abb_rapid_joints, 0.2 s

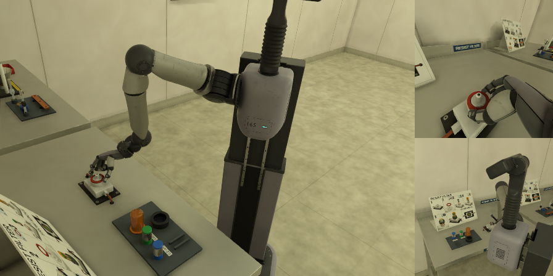R joints 130 43 -39 124 -7 60 68, 318 -499 53, 69 -7 -72, -11 -99 -1, 27, tips 13 13 105, 13 69 105, 5 37 56, -8 35 50. Torso joints 833. Base. Camera 1086 56 776, -83 -20 -52, -27 96 7
MoveAbsJ [130.3,42.8,-39.3,123.8,-6.9,60.1,67.8], vmax, fine, tool0;
g_MoveTo 26.9;
Set_thumb [13.2,13.2,104.7];
Set_index [13.3,68.5,105.5];
Set_middle [5.0,37.1,56.0];
Set_ring [-8.4,34.7,50.0];
Set_torso [833.5];
Set_base [0.0,0.0,0.0];

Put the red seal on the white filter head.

MoveAbsJ [130.3,42.8,-39.2,123.8,-6.9,60.0,67.8], vmax, fine, tool0;
g_MoveTo 29.6;
Set_thumb [13.2,10.7,104.7];
Set_index [13.3,70.5,105.5];
Set_middle [4.9,37.0,56.4];
Set_ring [-8.4,34.8,49.9];
Set_base [0.1,0.0,0.0];
